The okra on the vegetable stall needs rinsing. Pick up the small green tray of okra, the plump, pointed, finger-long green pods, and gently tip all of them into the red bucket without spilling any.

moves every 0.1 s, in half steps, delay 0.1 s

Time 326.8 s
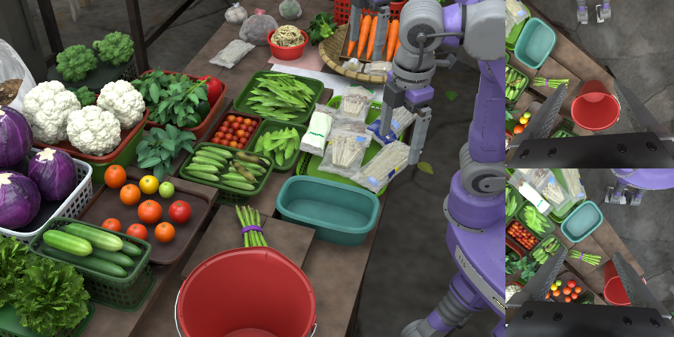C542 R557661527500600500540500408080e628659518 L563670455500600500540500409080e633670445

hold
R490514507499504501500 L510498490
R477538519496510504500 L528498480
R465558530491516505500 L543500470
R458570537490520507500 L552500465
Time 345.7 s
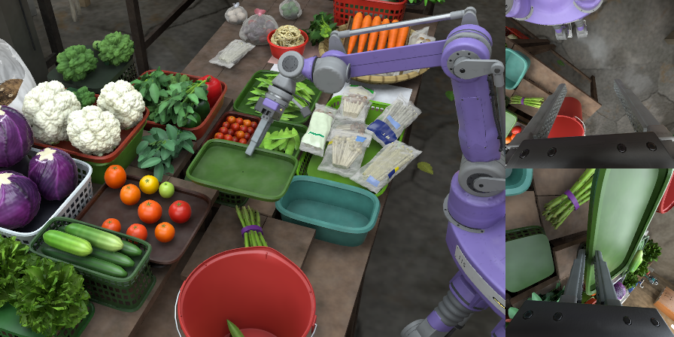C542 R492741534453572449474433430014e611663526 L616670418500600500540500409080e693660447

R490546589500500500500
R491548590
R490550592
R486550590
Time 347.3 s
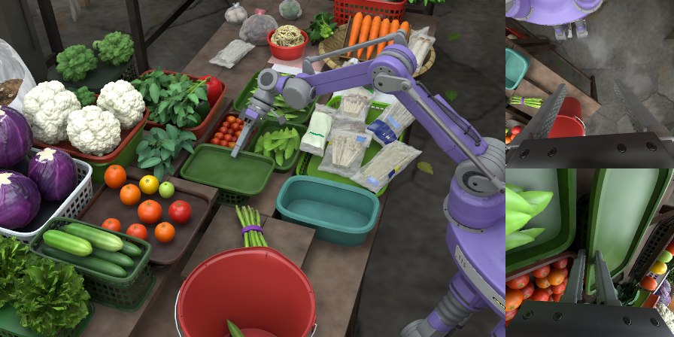C542 R480781578454572448474433431014e581692556 L616670418500600500540500409080e693660447

hold
R499502499500500500514
R499500499500500500506
R503492503
R510482510
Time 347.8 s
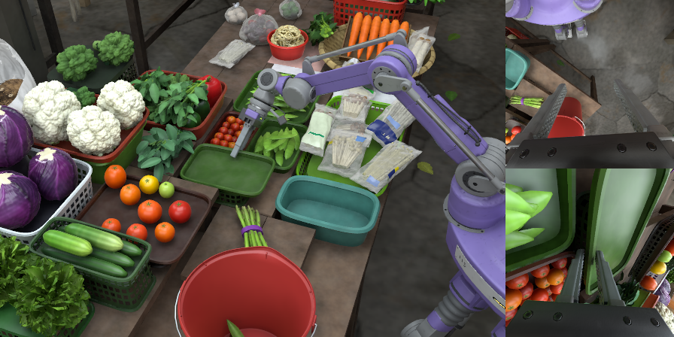C542 R480781578454572448474433431020e581692556 L616670418500600500540500409080e693660447

R518470516
R525462518
R532448511
R539436504
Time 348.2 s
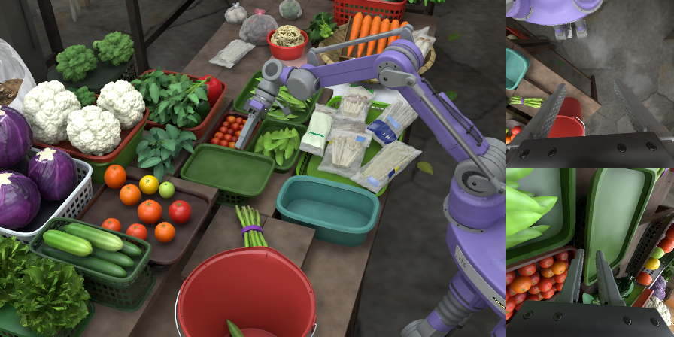C542 R484774582454572448474433431020e584688556 L616670418500600500540500409080e693660447

R545426499
R545424496
R543428496
R538436494
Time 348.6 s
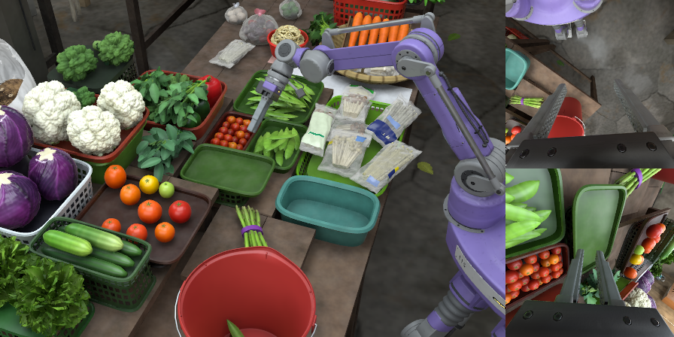C542 R494758581453572448474433431020e593678551 L616670418500600500540500409080e693660447

R531448495
R521462496
R510482499
hold
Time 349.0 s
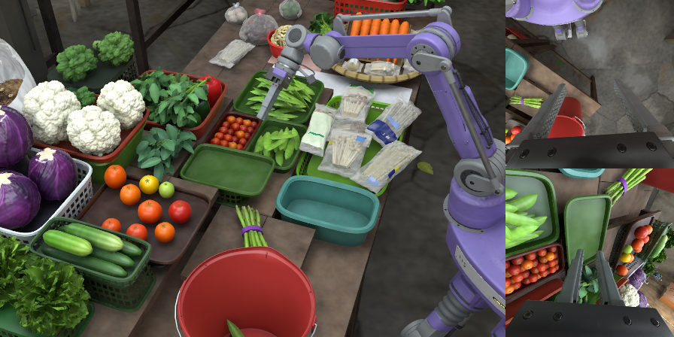C542 R500747581453572448474433431020e600672546 L616670418500600500540500409080e693660447

R500500500
R500500500
hold
hold
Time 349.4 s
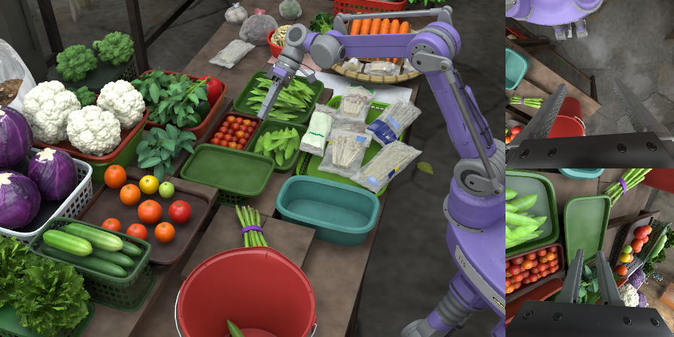C542 R500747581454572448474433431020e601672546 L616670418500600500540500409080e693660447

hold
hold
hold
hold
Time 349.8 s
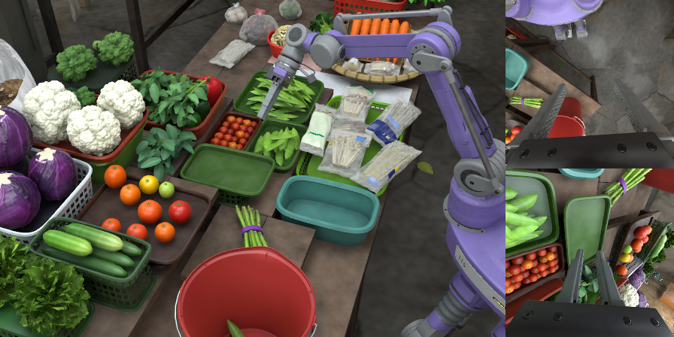C542 R500747581454572448474433431020e601672546 L616670418500600500540500409080e693660447

hold
hold
hold
hold
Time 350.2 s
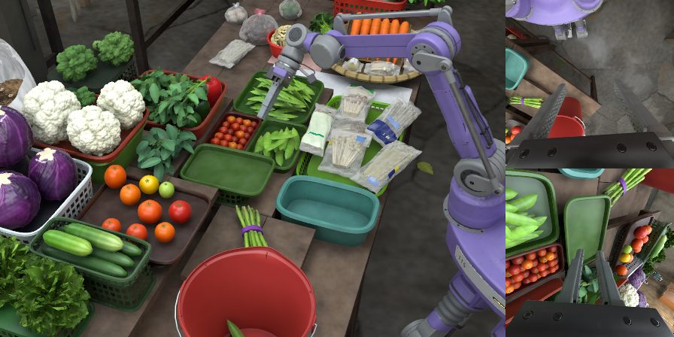C542 R500747581454572448474433431020e601672546 L616670418500600500540500409080e693660447

done
